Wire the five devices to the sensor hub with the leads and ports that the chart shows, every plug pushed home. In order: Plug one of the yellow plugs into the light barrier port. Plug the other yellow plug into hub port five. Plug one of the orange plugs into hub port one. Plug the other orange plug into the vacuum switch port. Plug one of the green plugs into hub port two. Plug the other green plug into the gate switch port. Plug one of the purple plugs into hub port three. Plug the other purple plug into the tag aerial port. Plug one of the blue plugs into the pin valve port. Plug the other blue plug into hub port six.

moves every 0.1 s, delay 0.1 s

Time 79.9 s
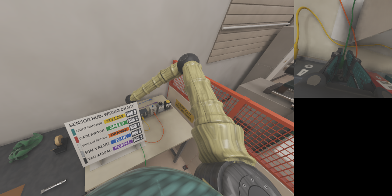C540 R464688382496596474410486460014e556553383

hold
hold
hold
hold
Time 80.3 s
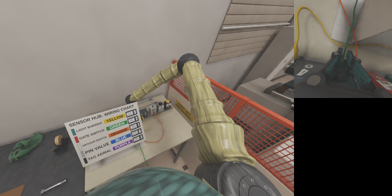C540 R464688382496596474410486460014e556553383

hold
hold
hold
hold
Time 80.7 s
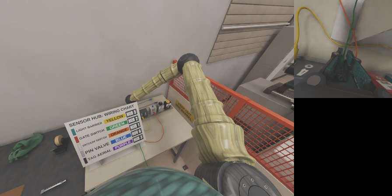C540 R464688382496596474410486460014e556553383

hold
hold
hold
hold
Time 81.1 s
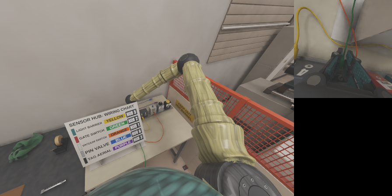C540 R464688382496596474410486460014e556553383

hold
hold
hold
hold
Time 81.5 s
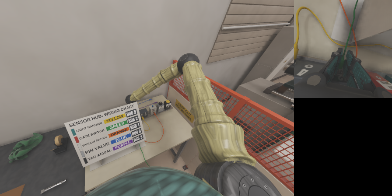C540 R464688382496596474410486460014e556553383

hold
hold
hold
hold
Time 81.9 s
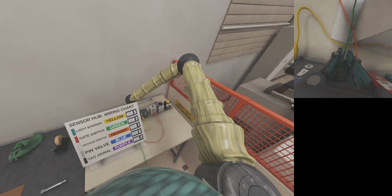C540 R464688382496596474410486460014e556553383

hold
hold
hold
hold
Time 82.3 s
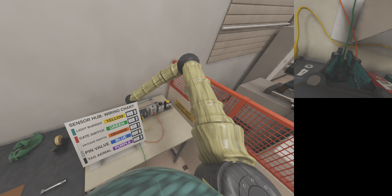C540 R464688382496596474410486460014e556553383

hold
hold
hold
hold
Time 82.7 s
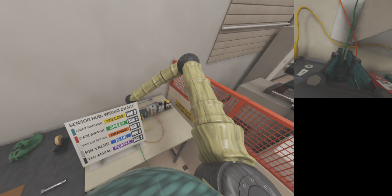C540 R464688382496596474410486460014e556553383

hold
hold
hold
hold
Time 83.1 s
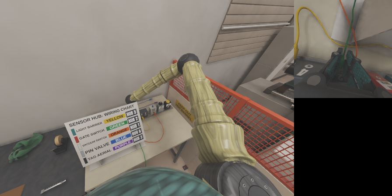C540 R464688382496596474410486460014e556553383

hold
hold
hold
hold
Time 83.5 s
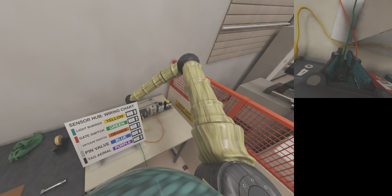C540 R464688382496596474410486460014e556553383

hold
hold
hold
hold
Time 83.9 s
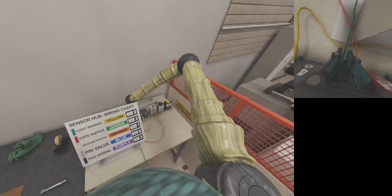C540 R464688382496596474410486460014e556553383

hold
hold
hold
hold
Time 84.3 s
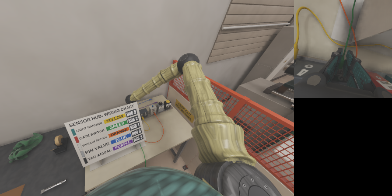C540 R464688382496596474410486460014e556553383

hold
hold
hold
hold
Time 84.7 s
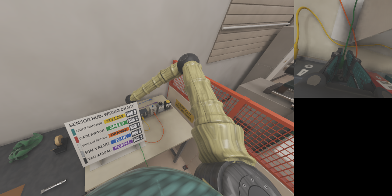C540 R464688382496596474410486460014e556553383

hold
hold
hold
hold
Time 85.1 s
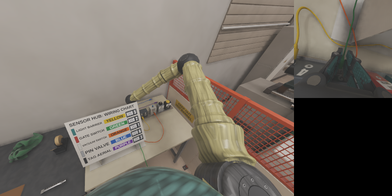C540 R464688382496596474410486460014e556553383

hold
hold
hold
hold
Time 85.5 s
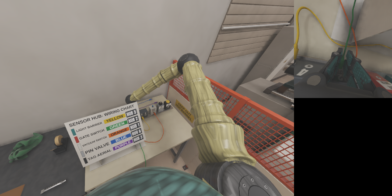C540 R464688382496596474410486460014e556553383

hold
hold
hold
hold
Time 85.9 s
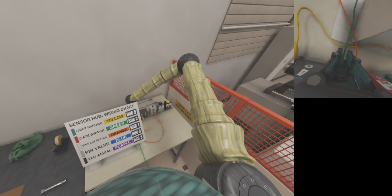C540 R464688382496596474410486460014e556553383

hold
hold
hold
hold
